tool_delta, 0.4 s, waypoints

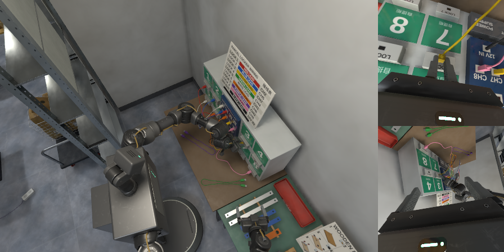R 179 1243 221, -3 57 82, -100 0 -4, 110. L 192 1388 647, 61 74 29, -43 0 90, 15. Base. Camera 1643, -9 86 49, 100 10 0

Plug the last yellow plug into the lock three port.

R500499501 L503501498500499500485 B500500500
